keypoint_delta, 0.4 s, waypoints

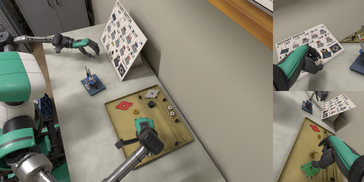R 31 724 280, 1 100 1, -16 -1 99, 41, tips 16 8 124, 15 85 125, 6 44 74, -10 41 66, -21 39 59. L -235 727 778, 64 75 -16, -77 63 -14, 20, tips 15 -30 124, 21 -64 125, 4 -65 125, -12 -65 122, -27 -67 109. Base. Camera 806, 2 82 58, 100 -2 0

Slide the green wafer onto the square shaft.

R532520464497499502502500494t500501500i500500500m500500500r500500499l500500500 L500500500497503499503497501t500499499i500500500m500501499r500500500 B500500500
